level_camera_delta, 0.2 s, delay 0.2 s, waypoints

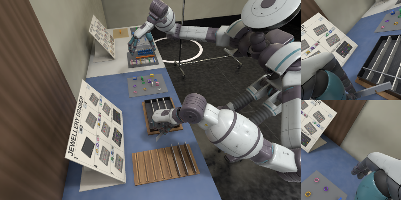R -72 508 1015, 0 100 0, -96 0 -28, 119, tips 21 -14 152, 30 130 154, 6 130 155. L 23 664 503, -5 100 1, 91 5 -42, 0, tips 21 -48 153, 25 -65 155, 9 -55 79. Base. Camera 742, -4 68 73, 100 5 0

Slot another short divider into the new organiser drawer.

R500500500t500500500i500500500 L492500556501537501500t501490497i502511496m500500500 B500500500
